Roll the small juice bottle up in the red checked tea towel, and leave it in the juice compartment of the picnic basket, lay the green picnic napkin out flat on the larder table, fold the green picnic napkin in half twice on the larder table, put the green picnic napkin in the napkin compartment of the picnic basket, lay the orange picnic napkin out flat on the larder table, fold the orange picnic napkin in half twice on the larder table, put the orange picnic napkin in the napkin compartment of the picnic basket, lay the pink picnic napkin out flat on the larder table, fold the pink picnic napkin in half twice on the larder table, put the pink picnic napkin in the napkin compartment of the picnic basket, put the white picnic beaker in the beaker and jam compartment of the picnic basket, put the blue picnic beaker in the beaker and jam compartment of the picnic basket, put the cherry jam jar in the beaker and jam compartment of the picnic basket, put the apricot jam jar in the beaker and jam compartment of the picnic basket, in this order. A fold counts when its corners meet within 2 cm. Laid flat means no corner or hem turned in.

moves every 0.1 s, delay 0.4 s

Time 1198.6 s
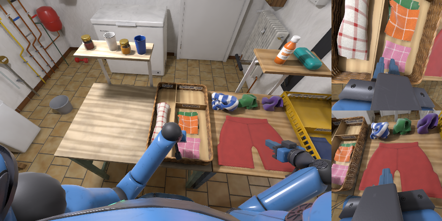C553 R620658323492570571599501510000e561652246 L517677336520594529598482490017e456652264 E506554

R487496513503496501500 L495483506507498501540
R481494518504494501500 L493475509509497501535
R478492522506493501500 L491470511511497502500
R478492523506492502500 L487469514512496503500
R481493521505493502500 L484470518512496503500
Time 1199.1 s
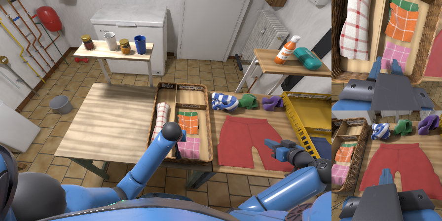C553 R618658324491569572599500512000e561652246 L517675336519593532598484490039e456652264 E506554

R485494516505494501500 L481474522512496503500
R488496512504495501500 L478478525512497503500
R490496510503497501500 L476480526511497502500
R491497508502498501500 L475481525510497502500
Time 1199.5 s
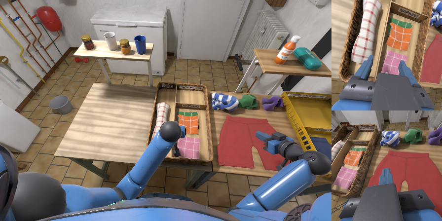C553 R609655333482563576597501522000e561652247 L512662341514587547599488493074e456652264 E506554

R492497507502497501500 L475481526510497502500
R493496508502497500500 L474482527511496502500
R492496509502497500500 L474482527511496503500
R491497509503497501500 L474482527511497503500
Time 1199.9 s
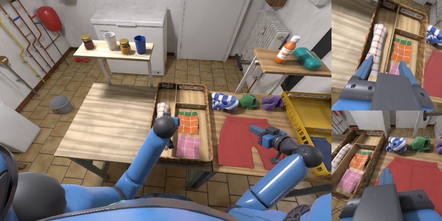C553 R603653340475558578596501530000e561652248 L502651353508577564600493496074e456652265 E506554

R491497509503497501500 L473481528511497502500
R491497509502497501500 L472481528510497502500
R492496508502497501500 L474482527510497502500
R493497507502497500500 L478484524510497502500
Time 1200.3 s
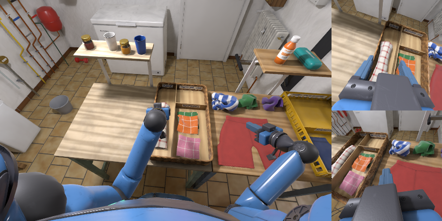C553 R600651344472556578594501534000e562652249 L492644364503567574600496500074e455651267 E506554

R494498505502498500500 L483487519508497502500
R496498503 L488491512506498501500
R498499501501499500500 L492495506
R499499501 L496498502
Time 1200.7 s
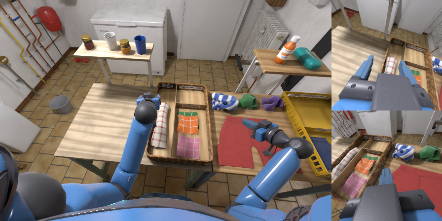C553 R596650348467552579592501538000e563652251 L479635378497553584600499505074e454651270 E506554

L499499500501500501500
hold
L500500500500500500500
hold
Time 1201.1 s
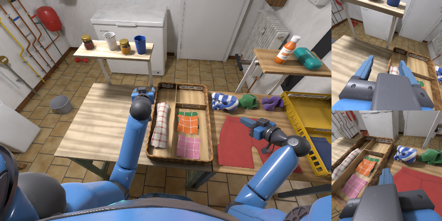C553 R594649349465551579592500540000e563652251 L474631383494547588600500507074e454651271 E506554

hold
hold
B502499500
B504498500
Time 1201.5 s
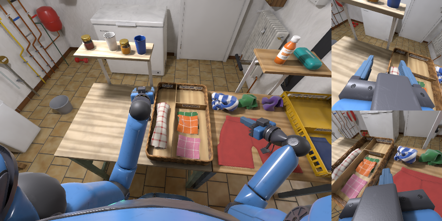C553 R594649350465550579592500540000e563652251 L474631383494547588600500507074e454651271 E506554

B505498501
B505498501
B506497501
B507496501
B508496501
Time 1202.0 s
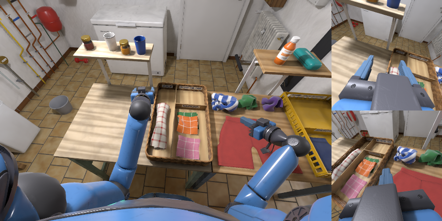C553 R594649350465550579592500540000e563652251 L474631383494547588600500507074e454651271 E506554

B509496500
B509496501
B509495501
B509495501
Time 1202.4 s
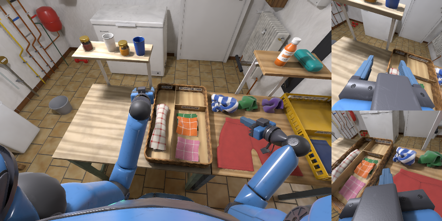C553 R594649350465550579592500540000e563652251 L474631383494547588600500507074e454651271 E506554

B509496501
B508496501
B508496501
B507497501
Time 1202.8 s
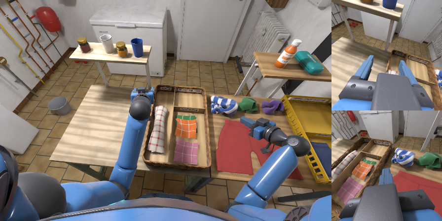C553 R594649349465550579592500540000e563652250 L474631383494547588600500507074e453651270 E506554

B506497500
B505497500
B504498501
B503499501
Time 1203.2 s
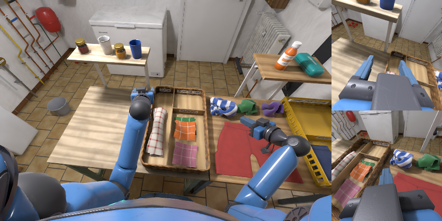C553 R594649349465550579592500540000e563652251 L474631383494547588600500507074e454651271 E506554

hold
hold
hold
hold
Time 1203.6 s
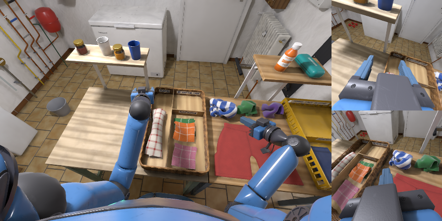C553 R594649349465550579592500540000e563652251 L474631383494547588600500507074e453651271 E506554

hold
hold
hold
hold
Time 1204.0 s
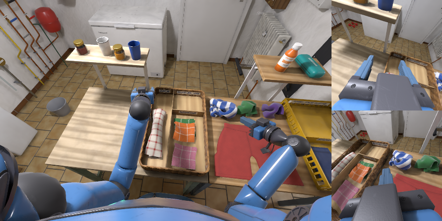C553 R594649350465550579592500540000e563652251 L474631383494547588600500507074e454651271 E506554

hold
hold
hold
hold
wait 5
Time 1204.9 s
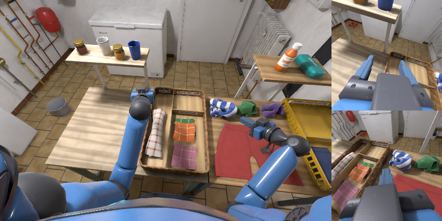C553 R594649349465550579592500540000e563652251 L474631383494547588600500507074e454651271 E506554

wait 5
R500499500 L500499500
Re502505502 Le501504503
Re503509503 Le502508506
Re504511504 Le503510507
Re504511504 L500498500e503510509
R500499500e505513505 Le504512510
Re506515507 Le505514512
Re507517508 Le505515514
